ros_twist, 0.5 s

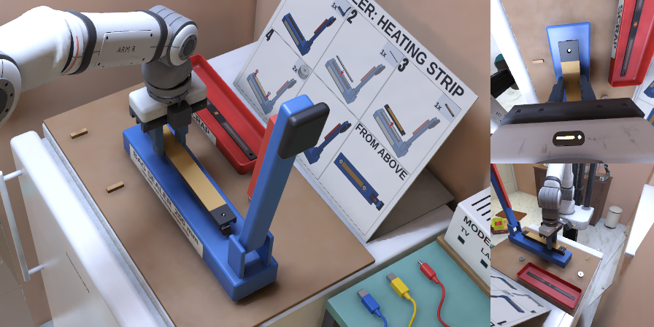R 606 136 98, 0 0 -100, 99 -15 0, 29. Base. Camera 73 -575 1077, 46 46 -76, 75 -66 6

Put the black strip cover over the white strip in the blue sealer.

twist: {linear: {x: 0.000, y: -0.002, z: -0.013}, angular: {x: 0.00, y: 0.00, z: 0.00}}
gripper: {position: 0.000}
cmd_vel: {linear: {x: 0.000, y: 0.000}, angular: {z: 0.000}}
